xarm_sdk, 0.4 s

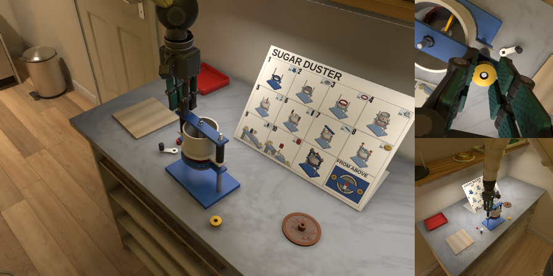R 569 -372 217, 1 0 -100, 32 95 0, 24. Base. Camera -46 -654 680, 72 25 -65, 33 -94 0
arm.set_servo_cartesian([568.7, -371.6, 216.8, 179.8, 0.3, 161.4])
arm.set_gripper_position(185)
base.move(0.0, 0.0, 0.0)

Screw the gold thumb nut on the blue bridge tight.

arm.set_servo_cartesian([567.3, -370.2, 216.5, 180.0, 0.0, 162.8])
arm.set_gripper_position(308)
